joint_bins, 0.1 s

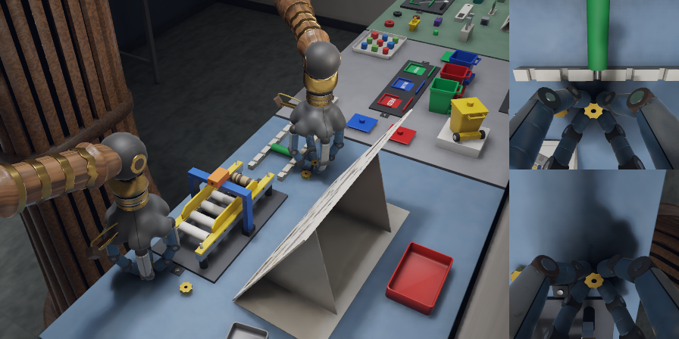R joints 60 69 -141 129 39 -70 -47, 345 -208 17, 0 0 -100, -71 70 0, 20, tips 0 -19 178, 19 0 178, 0 20 178, -20 -1 178. L joints 79 49 -118 115 42 -87 3, 479 267 18, 0 0 -100, -71 70 0, 18, tips 0 18 179, 19 0 178, 0 -20 178, -19 0 179. Torso joints 483. Base. Camera 917 -655 827, -43 64 -63, 84 54 -3

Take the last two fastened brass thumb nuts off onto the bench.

128 128 128 128 128 128 128 23 128 125 129 132 127 130 128 132 130 123 129 129 128 128 128 128 128 128 128 6 128 132 129 132 128 130 128 125 129 123 128 130 128 128 128 128
